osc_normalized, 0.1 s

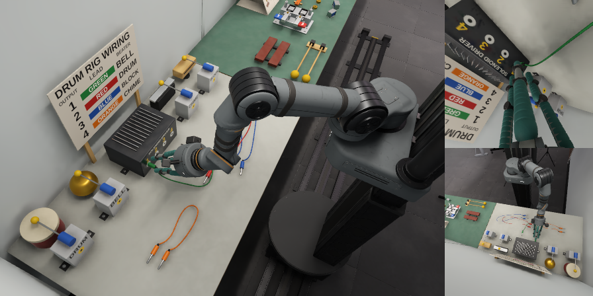R 613 344 82, 75 2 -66, -66 -1 -75, 32. Base. Camera 220 772 980, 22 -53 -82, -89 -46 7

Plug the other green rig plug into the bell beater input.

[-0.084, -0.104, 0.012, -0.003, -0.022, 0.007, 0.46, 0.000, 0.000, 0.000]
